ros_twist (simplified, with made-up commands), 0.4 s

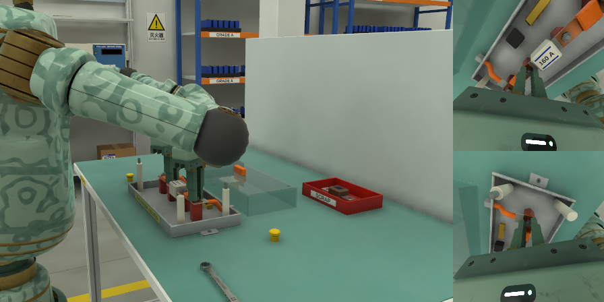R 406 -118 67, 0 0 -100, -87 -50 0, 12. L 407 36 68, 0 1 -100, -87 -50 -1, 12. Base. Camera 25 -1007 392, 45 87 -22, 89 -46 0

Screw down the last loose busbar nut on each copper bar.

right_twist: {linear: {x: -0.001, y: 0.000, z: 0.002}, angular: {x: -0.02, y: 0.00, z: -1.17}}
right_gripper: {position: 0.000}
left_twist: {linear: {x: 0.000, y: 0.000, z: -0.001}, angular: {x: -0.01, y: -0.01, z: -1.16}}
left_gripper: {position: 0.000}
cmd_vel: {linear: {x: 0.000, y: 0.000}, angular: {z: 0.000}}
